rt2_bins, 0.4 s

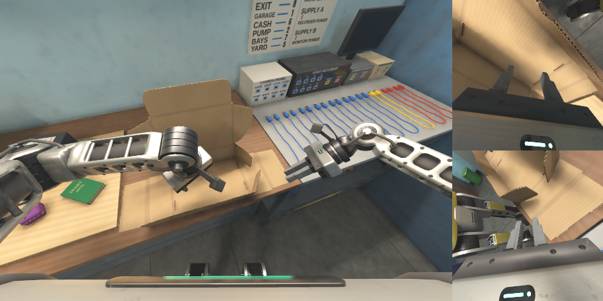R 348 -196 76, -14 72 -68, 92 -15 -35, 20. L 329 96 79, 19 7 -98, -68 73 -8, 56. Base. Head 0 52. Camera 115 0 496, 62 0 -79, 0 -100 0

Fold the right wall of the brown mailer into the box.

0 124 113 128 120 164 97 193 116 126 138 121 125 184 146 128 128 128 128 128
